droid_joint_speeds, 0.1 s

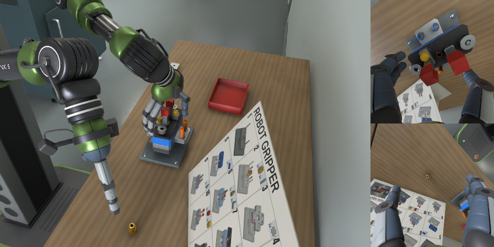R joints 7 2 107 -24 -77 -143, 516 -318 197, 0 0 -100, -70 71 0, 126, tips 0 -75 146, 12 74 147, -12 74 147. L joints -35 24 63 -40 -88 -87, 554 -24 113, 0 0 -100, 56 83 0, 105, tips 0 62 146, 12 -60 147, -12 -61 147. Torso joints 826. Base. Camera 770 -655 692, -19 72 -66, 96 28 3

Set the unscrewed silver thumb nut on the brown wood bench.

[-0.01, -0.01, 0.02, -0.01, -0.01, 0.00, 0.00, 0.000, 0.000, 0.000, 0.000, 0.000, 0.000, 0.000, 0.000, 0.000, -0.05, -0.10, 0.17, 0.02, 0.38, -0.55, 0.21, 0.000, 0.010, 0.000, 0.000, 0.020, -0.001, 0.000, 0.023, 0.000, 0.000, -0.003, 0.001, 0.00]
